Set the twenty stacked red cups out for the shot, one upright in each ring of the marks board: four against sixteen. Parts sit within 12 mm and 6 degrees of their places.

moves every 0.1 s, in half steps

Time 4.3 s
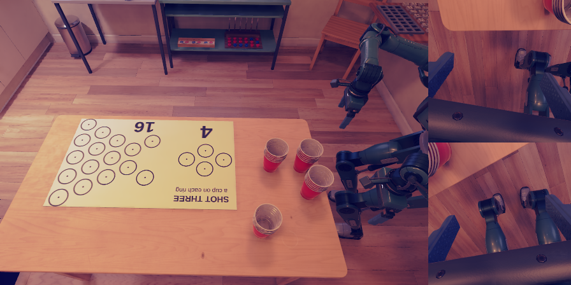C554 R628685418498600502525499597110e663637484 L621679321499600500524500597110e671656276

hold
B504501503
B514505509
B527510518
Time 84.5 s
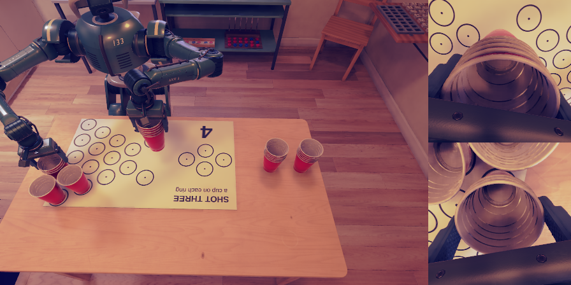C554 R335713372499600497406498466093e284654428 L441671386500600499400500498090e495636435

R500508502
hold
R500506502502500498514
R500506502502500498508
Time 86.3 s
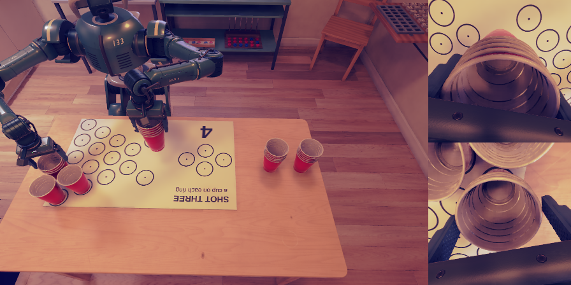C554 R334711372500600498406499466102e283653428 L441672386500600500400500498090e495636435

hold
hold
R500500500500500500497
R500500500500500500508
hold
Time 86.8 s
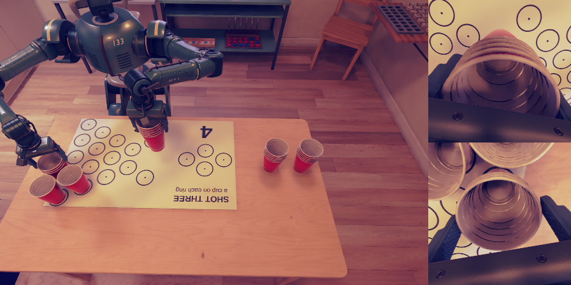C554 R334711372500600498406499466099e283653428 L441672386500600500400500498090e495636435

R500500500500500500497
hold
hold
R500500500500500500497
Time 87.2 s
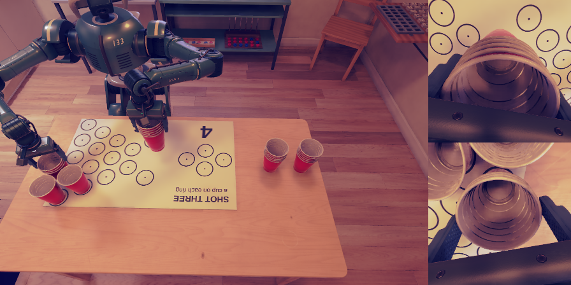C554 R334711372500600498406499466096e283653428 L441672386500600500400500498090e495636435

hold
R500500500500500500497
hold
hold
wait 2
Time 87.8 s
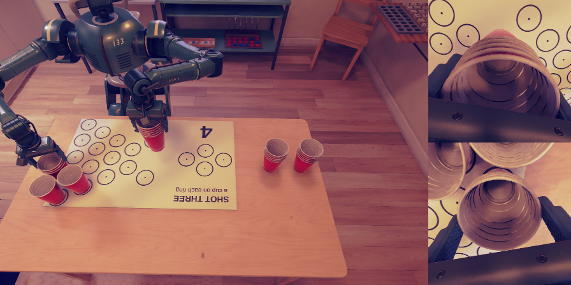C554 R334711372500600498406499466092e283653428 L441672386500600500400500498090e495636435

R500500500500500500497
hold
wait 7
R500496500
R500492498
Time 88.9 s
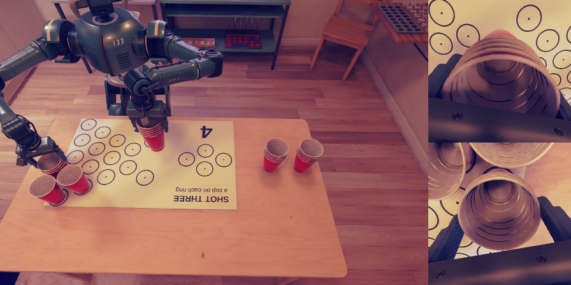C554 R334710372500600498406499466091e283653428 L441672386500600500400500498090e495636435

R500488498
R500488500
R500488500
R500490500
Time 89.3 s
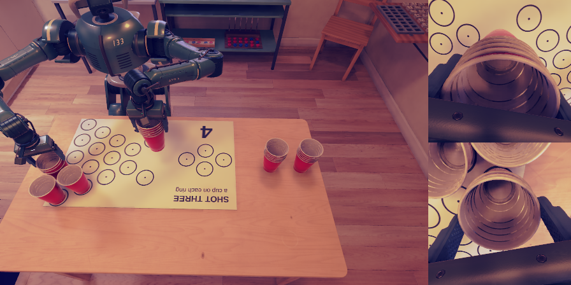C554 R334708372500600498406499466091e283652428 L441672386500600500400500498090e495636435

hold
hold
hold
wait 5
R500490502
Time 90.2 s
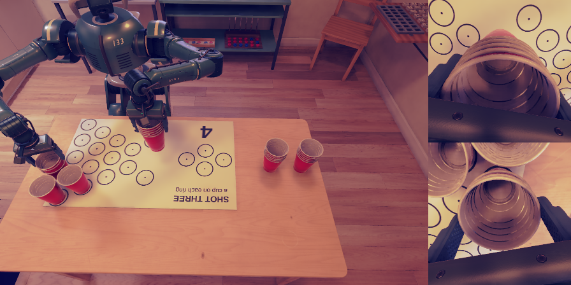C554 R334707372500600498406499466091e283652428 L441672386500600500400500498090e495636435

R500478502
R500458500
R498444498
R498432498
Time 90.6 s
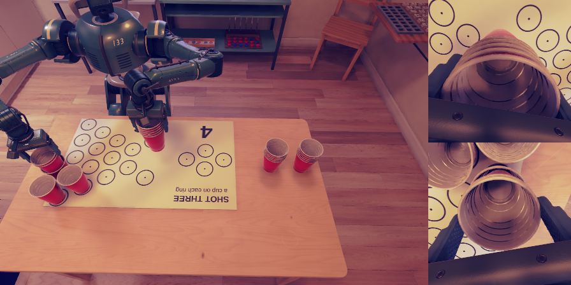C554 R334698372500600498406499467091e283648428 L441672386500600500400500498090e495636435

R500426498e504462500
R500422498
R502426500500502500500
R510442506500510500500
